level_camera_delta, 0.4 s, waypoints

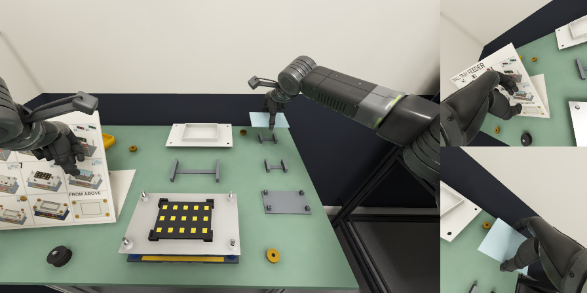R 176 361 560, 0 100 2, 1 -2 100, 85, tips 15 -4 125, 24 96 125, 6 97 125, -10 42 57, -22 41 51. L -320 295 273, -4 100 -1, 49 1 -87, 28, tips 15 -25 124, 24 -68 125, 7 -68 125, -10 -40 66, -21 -39 60. Base. Head 1 35. Camera 490, 0 66 75, 100 0 0

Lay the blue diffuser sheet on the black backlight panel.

R400496366499500500485t500517502i499492501m500492500r500500500l501500500 L500500500500500500499t500500500i500500500m500500500r500500500l500500500 B500500500
